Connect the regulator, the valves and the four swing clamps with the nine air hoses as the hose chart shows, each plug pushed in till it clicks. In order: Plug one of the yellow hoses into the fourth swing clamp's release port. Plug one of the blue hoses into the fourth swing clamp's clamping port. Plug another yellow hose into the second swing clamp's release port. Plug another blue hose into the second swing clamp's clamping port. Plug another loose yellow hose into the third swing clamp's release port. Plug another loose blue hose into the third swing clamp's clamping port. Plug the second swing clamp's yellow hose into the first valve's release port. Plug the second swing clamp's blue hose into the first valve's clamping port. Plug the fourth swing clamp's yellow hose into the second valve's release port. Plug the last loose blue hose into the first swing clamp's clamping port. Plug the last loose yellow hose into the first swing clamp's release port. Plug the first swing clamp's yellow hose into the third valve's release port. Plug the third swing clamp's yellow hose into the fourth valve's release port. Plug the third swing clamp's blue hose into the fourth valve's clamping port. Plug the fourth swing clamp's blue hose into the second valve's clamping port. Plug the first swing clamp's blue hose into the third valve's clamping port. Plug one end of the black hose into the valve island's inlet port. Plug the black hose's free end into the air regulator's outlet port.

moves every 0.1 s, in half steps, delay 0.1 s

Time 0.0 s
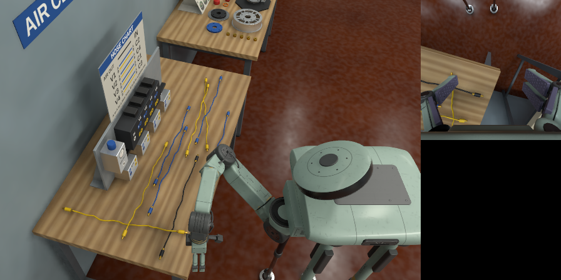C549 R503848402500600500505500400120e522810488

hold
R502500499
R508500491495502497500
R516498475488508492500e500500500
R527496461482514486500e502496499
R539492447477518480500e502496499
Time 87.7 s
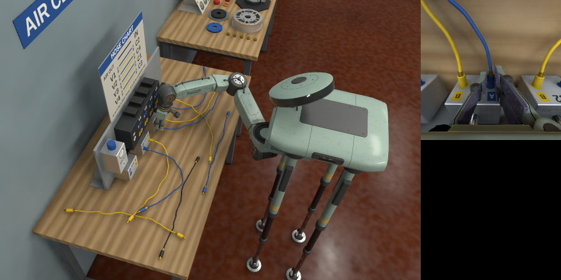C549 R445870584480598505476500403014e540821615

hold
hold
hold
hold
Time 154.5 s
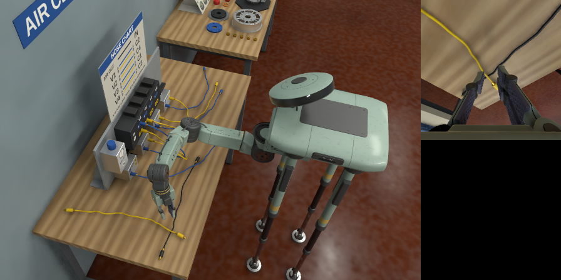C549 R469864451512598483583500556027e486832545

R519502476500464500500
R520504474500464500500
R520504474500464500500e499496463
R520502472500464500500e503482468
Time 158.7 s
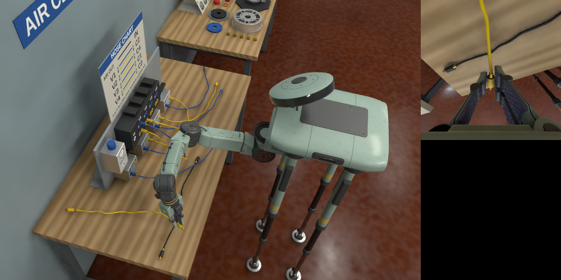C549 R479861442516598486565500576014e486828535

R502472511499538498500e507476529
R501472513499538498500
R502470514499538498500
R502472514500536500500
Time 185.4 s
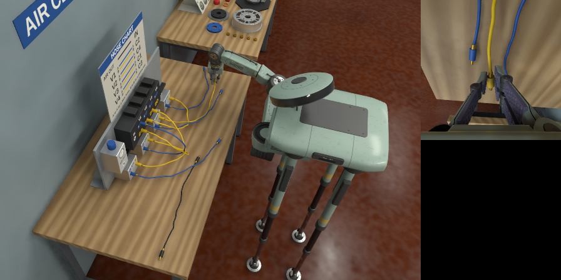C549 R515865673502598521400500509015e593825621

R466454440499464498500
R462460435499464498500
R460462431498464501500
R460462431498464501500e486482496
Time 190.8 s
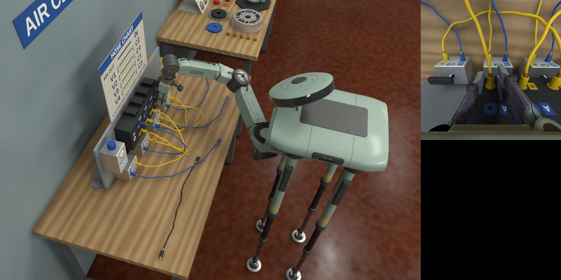C549 R449837597480598505476500403026e542814613

hold
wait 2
R510480499e510482496
R524460500
R548464519500504500500
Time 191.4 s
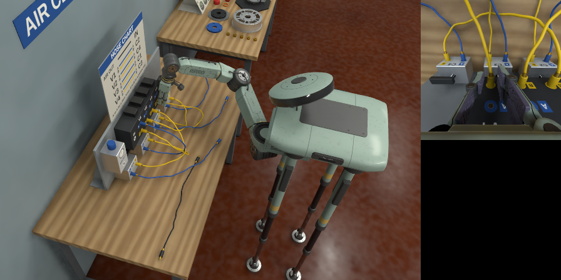C549 R451835597480598505476500403027e543812613

R568482538500508500500
R575500549500520500500
R569510545500530500500
R558516539499534498500e562500512
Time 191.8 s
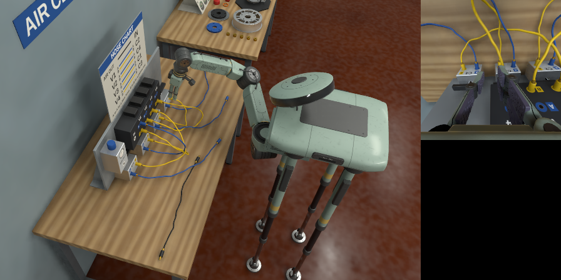C549 R465832604480598507466500406027e555811616

R554520537499536498500
R554522537499538498500
R552524534500536500500
R552526534502536499500
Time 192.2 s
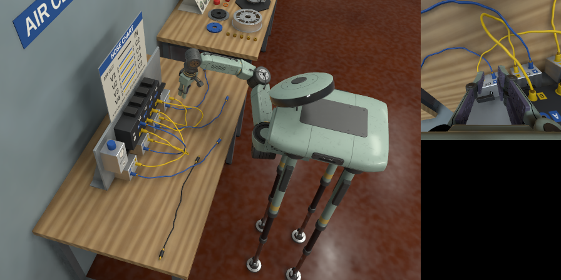C549 R477836612482598512442499418027e568812619

R552528534499536498500e551502503
R552528534499536498500
R552528534500536500500
R552528534500538500500
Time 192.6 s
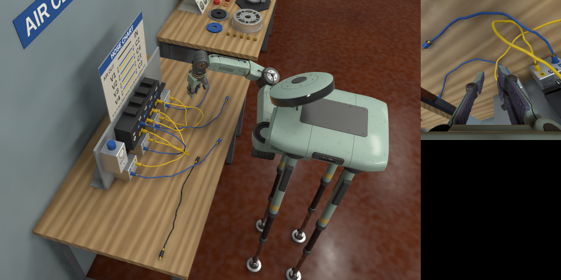C549 R488842620486598516422499437027e579813619

R552528534499538498500
R552528534500536497500
R550526536502536499500e544502493
R550526533500536500500e543502491
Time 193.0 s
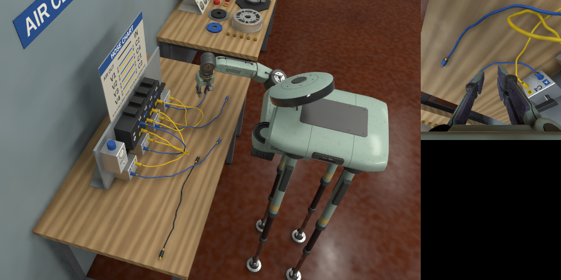C549 R499848627492598519408500460027e590816619

R552528534500536500500e543504491
R550528533500536500500e540504491
R550528533500536500500
R552526534500536500500
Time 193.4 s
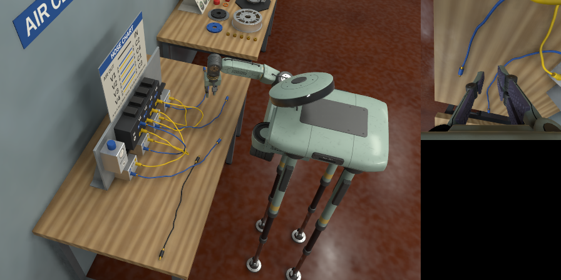C549 R511854634497598521401499488027e599816617

R552526534499536498500
R552528534499536498500
R552528534500534500500
R552528534500528500500
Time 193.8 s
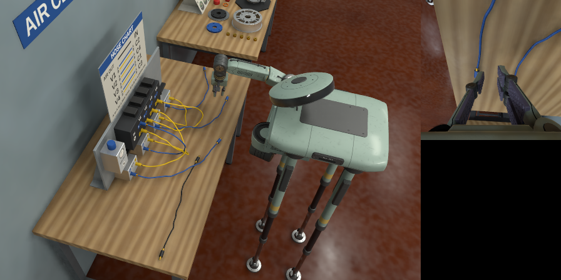C549 R522860642503598520401500515027e607819615

R548526530500520500500e532506488
R535518522502510499500
R522512513502504499500
R509506508
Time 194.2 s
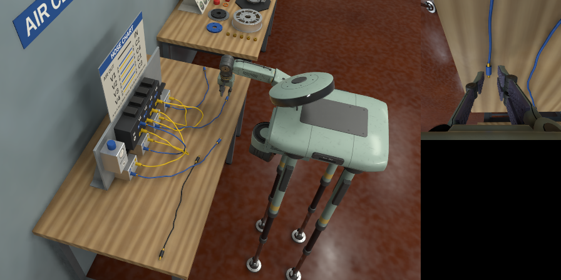C549 R531865647505598520404500527027e614821613

R504502505
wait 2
R500500500
hold
R500504500
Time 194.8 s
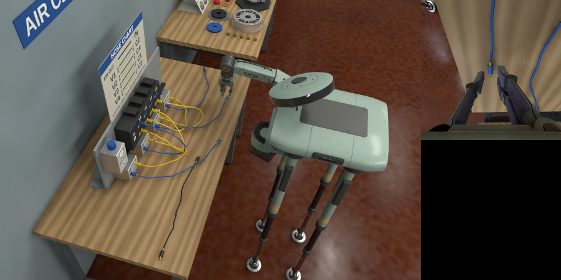C549 R532866648505598520404500527027e615822613

R502520499
R503538500
R501546502500502500500
R503546500
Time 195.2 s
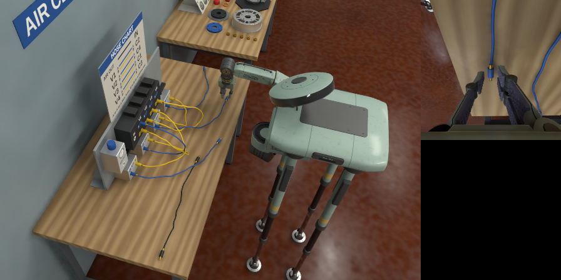C549 R533871648506598520404500527027e615824613

R502536499
R500524500e503506500
hold
hold
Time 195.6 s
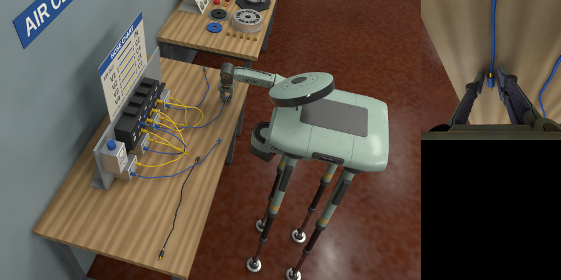C549 R533878648506598520404500528027e616828613

R500502500
hold
R500502500500500500473
hold
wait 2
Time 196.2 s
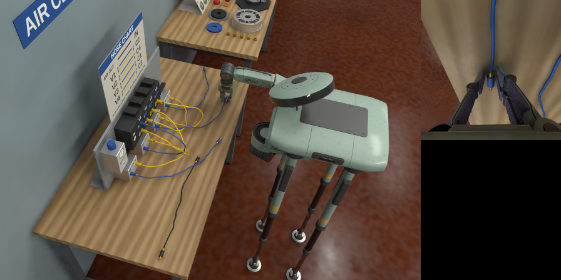C549 R532878648505598520404499528021e616828613

hold
hold
hold
hold
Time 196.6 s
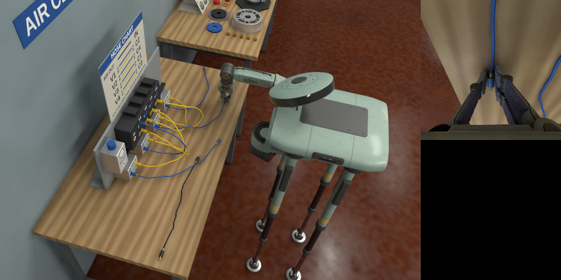C549 R533878648505598520404500528015e616828613

hold
hold
R497480497
R492454491500498500500
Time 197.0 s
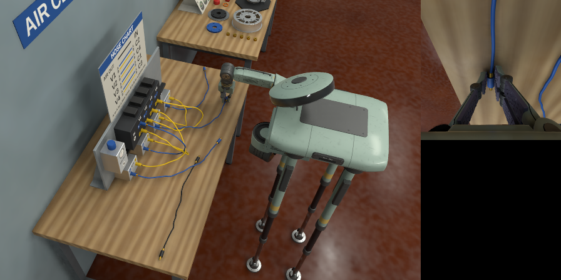C549 R533878648506598520404500528014e616828613

R481434482500490500500
R470426475500480500500e477460499
R462432469500470500500
R458446465500466500500
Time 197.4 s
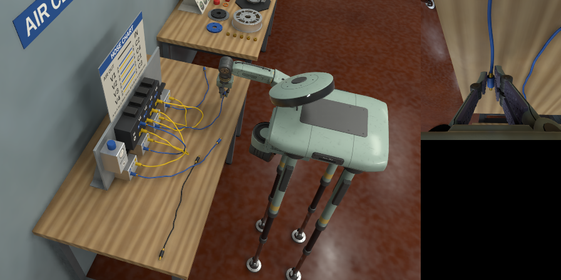C549 R528863644503598521402500518014e613822613

R454454463500464500500
R451460460499464498500
R450464459499464498500
R450464459500464500500e464484508
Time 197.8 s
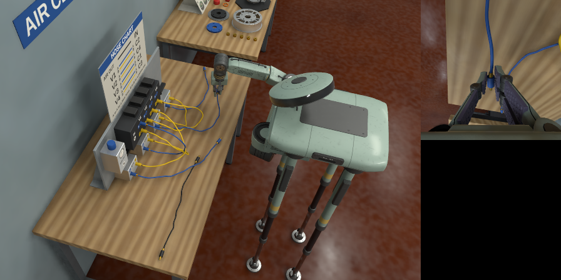C549 R518854635498598521400500491014e607818615

R451464460500464500500e464482505
R450462459498464501500
R449464457498464501500
R450464459500464500500
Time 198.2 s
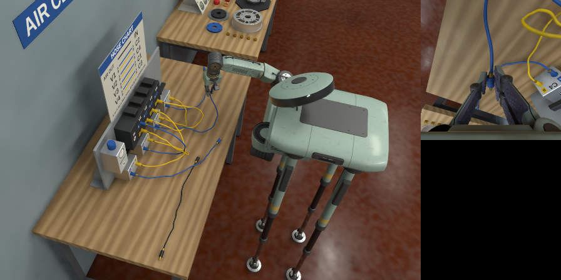C549 R507845626493598519407500464014e598814617

R450464459500464500500
R450462459500464500500e453484501
R450462459500464500500e453482498
R450464459501464502500e453484498
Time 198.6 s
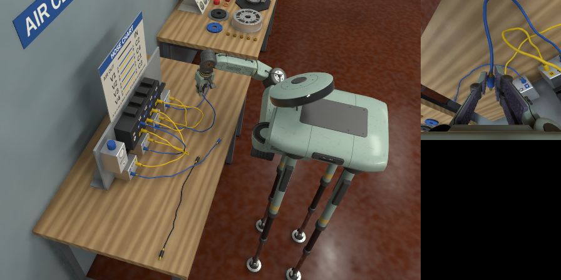C549 R496837618488598517420500440014e588812618

R449464457498464501500
R449464457498464501500
R450464459500464500500
R452462457500464500500
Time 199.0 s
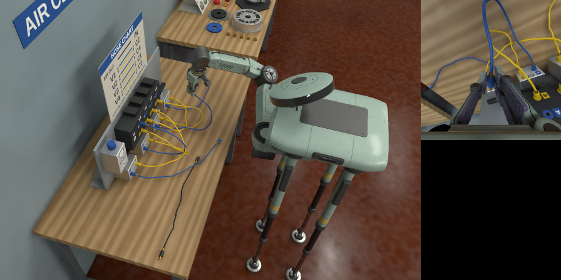C549 R485830609484598512439500421014e576809617

R450462459500464500500
R447466458501464502500e444484485
R440476459501466502500e440486483
R434488462500468500500e437494483
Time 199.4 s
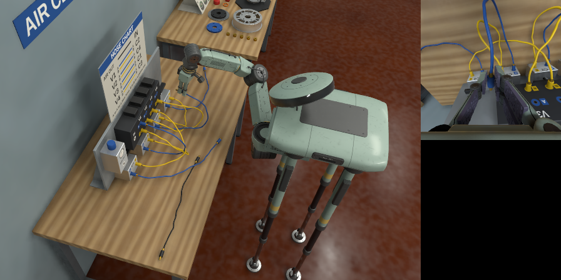C549 R473822600481598508462500407014e563806615

R436504473498478501500
R443516484500488503500
R461518492
R476514497501498502500
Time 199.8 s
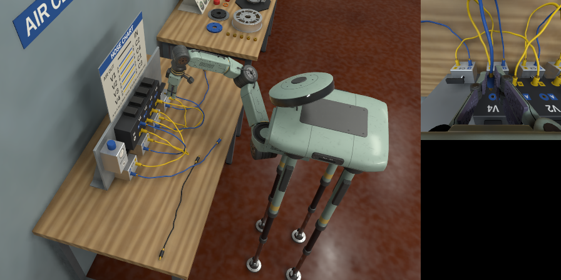C549 R461823595480598505476500403014e551806612

R489508499
R496504501
hold
hold
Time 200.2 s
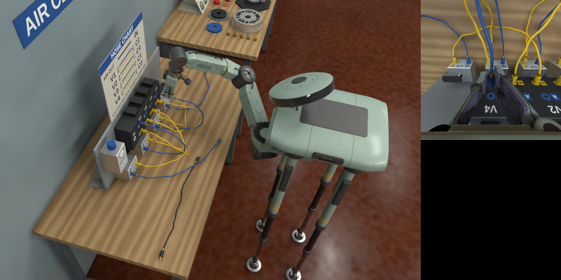C549 R458825595480598505476500403014e548807612

R500500500
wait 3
R490500501499500498500
R481500503
R479502503
R481500506
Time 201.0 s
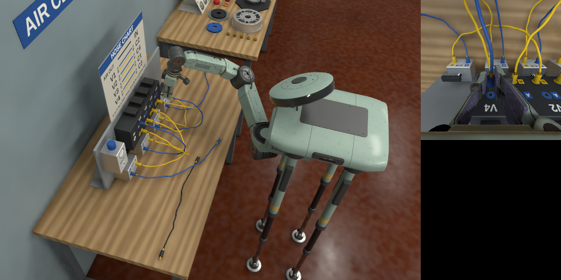C549 R456825595480598504476500403014e546807611

R484500503
R486500502e492494494
R484500503
R486498505
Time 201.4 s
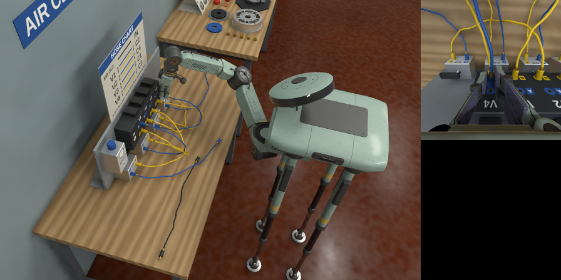C549 R453825596480598505476500403014e543806610

R484500503
R481500503
R481500503
R480502504
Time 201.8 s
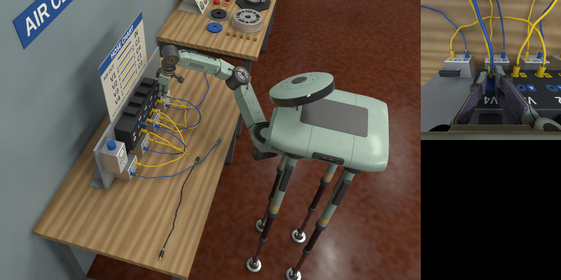C549 R450825597482598504476500403014e540806609

hold
hold
hold
hold
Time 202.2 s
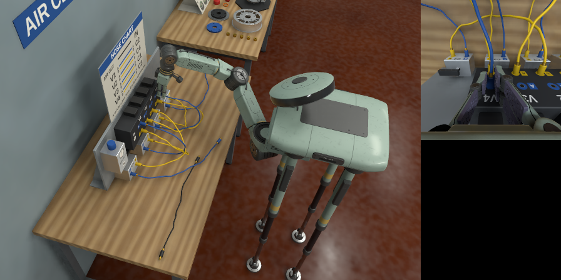C549 R449825597482598504476500403014e539806608

R496500501
R500500500
hold
R500500500
hold
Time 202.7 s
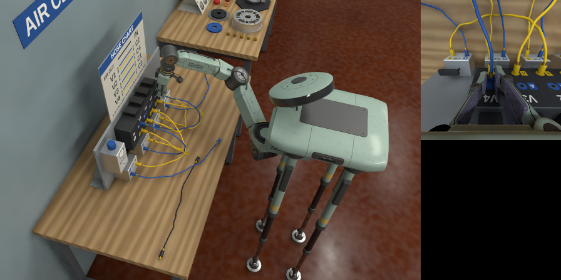C549 R449825597481598505476500403014e540806609

hold
R500500500498502501512
hold
R500500500500500500500
hold
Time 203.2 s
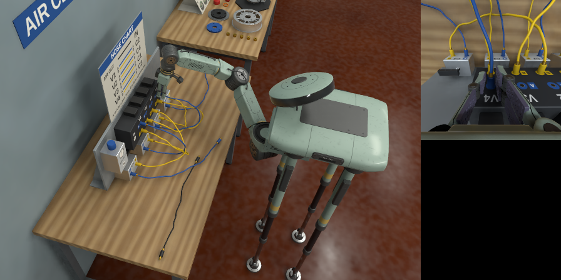C549 R449825597480598504476499403024e540807609

hold
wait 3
R511478498
R526456496e517476493
R554450503501502502500e542474503
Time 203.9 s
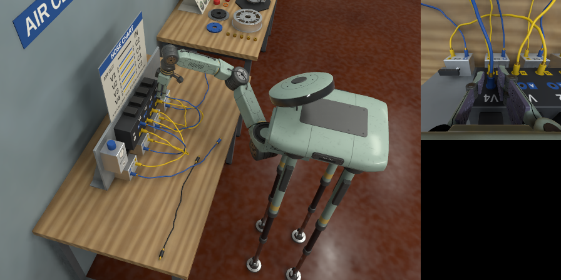C549 R450823597480598504476499403027e540806609

R577462518500504500500e563484517
R579488547500512500500e572500527
R568514574500520500500e572514530
R548534591498528501500e562524528
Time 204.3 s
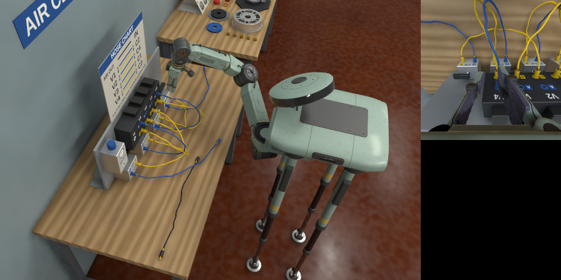C549 R464816601480598506472500404027e552802611

R535542597501532502500e551526524
R529546600501534502500e543526521
R527546597501532502500e539524517
R528548601501532502500e534524515
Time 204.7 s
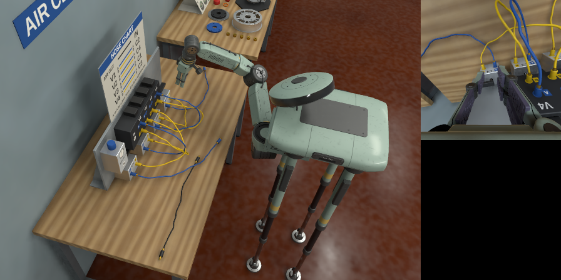C549 R473824621480597511451499413027e564808616

R526546599501532502500e529522512
R526546599503534503500e526522512
R528546598504534502500e522522510
R528546598504532502500e516520510
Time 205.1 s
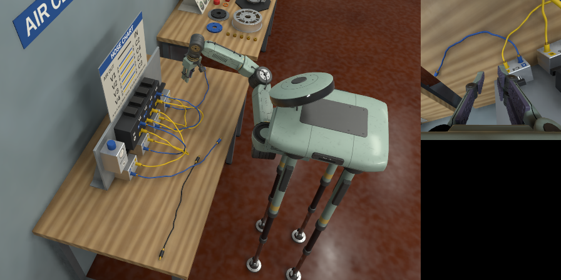C549 R479834642482597516431499427027e571813619

R528548598504532502500e512520508
R525544595504532502500e504520507
R527544597504534502500e498522507
R527546597504532502500e495520507
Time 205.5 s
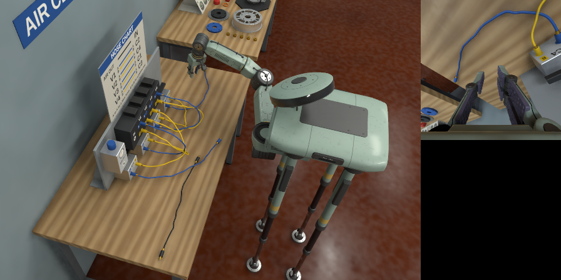C549 R485844664486597522416500446027e573818621

R527546597504532502500e491520505
R525546598504532502500e478520506
R525546598504532502500e467518505
R527546597504532502500
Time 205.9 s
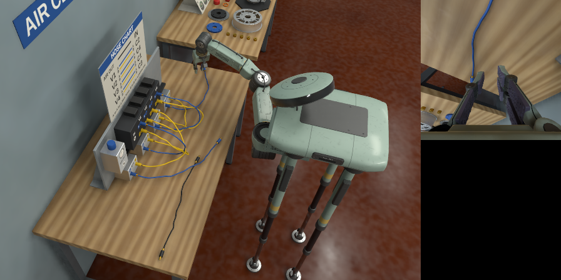C549 R492854685491596526405500468027e570822622

R524544594506528500500
R519536579504520499500
R514530565503512500500
R510520545
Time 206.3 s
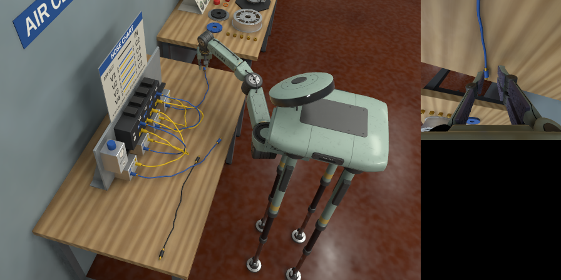C549 R498864704497596529401500488027e560827622

R505510527
R500504516
R499502508
hold
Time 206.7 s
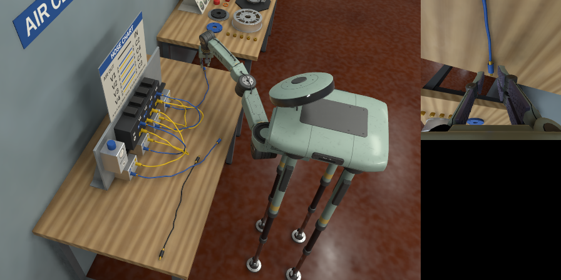C549 R499867711497595530401500490027e553828621

hold
R500500500
hold
R500504500
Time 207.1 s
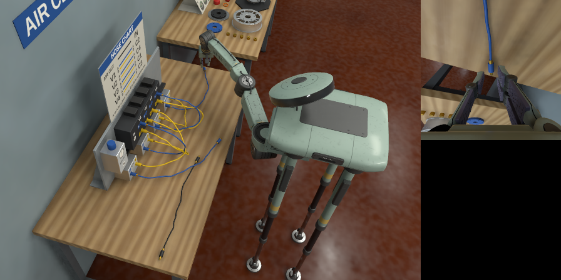C549 R500867711497595530401500490027e553829621

R500518500500496500500
R500534500500492500500
R500540500500492500500
R500538500501494502500
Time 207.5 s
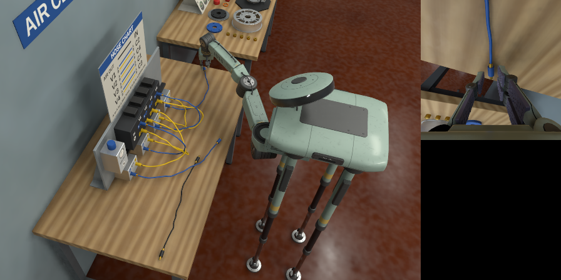C549 R499871711496595530401500487027e555831622

R500530500e519508507
R502520499e512506505
R500508500e506502500
R500504500
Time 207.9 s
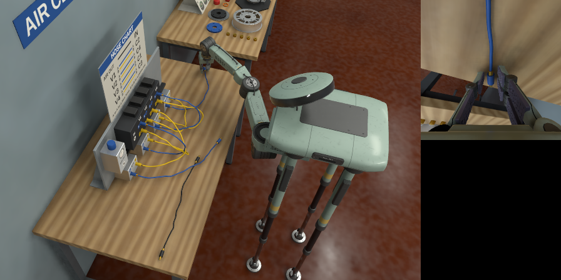C549 R499877711495595531401500484027e559834624

hold
hold
R500502500499500498473
hold
hold
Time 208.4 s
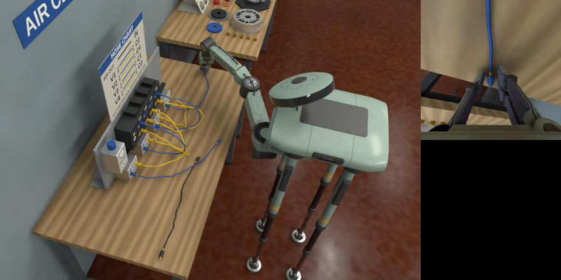C549 R499877711495595530401500484027e559834624

hold
hold
hold
hold
